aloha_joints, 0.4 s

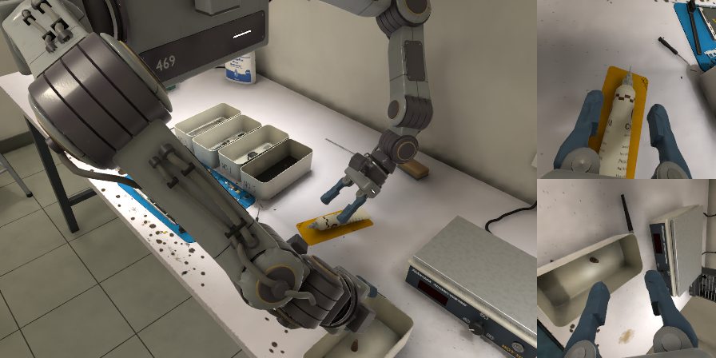R joints 99 19 26 81 -12 -24 -3, 442 -84 143, 5 64 -77, 8 76 64, 39. L joints 65 49 62 89 29 -32 16, 251 158 52, -30 -70 -65, -92 40 0, 49. Torso joints 557. Base. Camera 592 -441 658, -52 59 -62, 75 66 0
[1.126, 0.853, 1.076, 1.561, 0.498, -0.560, 0.287, 0.68, 1.722, 0.334, 0.451, 1.418, -0.210, -0.420, -0.050, 0.55, 0.557, 0.000, 0.000, 0.000]

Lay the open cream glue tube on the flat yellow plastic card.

[1.351, 1.034, 1.082, 1.794, 0.648, -0.586, 0.349, 0.85, 1.723, 0.334, 0.450, 1.420, -0.209, -0.419, -0.050, 0.55, 0.557, 0.000, 0.000, 0.000]
